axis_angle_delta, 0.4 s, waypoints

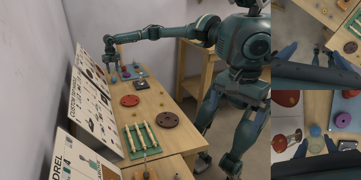R 473 -594 917, 0 -1 -100, -100 7 0, 50. L 519 237 1080, 1 0 -100, 0 -100 0, 110. Base. Camera 946 418 1423, -46 -72 -52, -82 57 -7

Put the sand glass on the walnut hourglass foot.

right position: 0.0 0.0 0.6; rotation: -0.63 -0.31 0.72 0.6; gripper: 4.5
left position: 0.0 0.0 0.0; rotation: -0.17 0.98 0.07 0.4
base: -0.1 0.0 0.0
